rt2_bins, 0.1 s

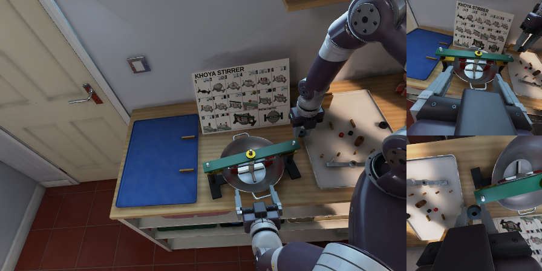R 255 -398 204, 0 -1 -100, 93 37 -1, 30. L 381 -131 228, 29 -87 -40, -95 -32 0, 94. Base. Camera 339 147 937, 29 -52 -80, -95 -26 -18

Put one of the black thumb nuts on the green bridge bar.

0 132 131 127 128 128 132 254 128 128 128 128 128 128 0 128 128 128
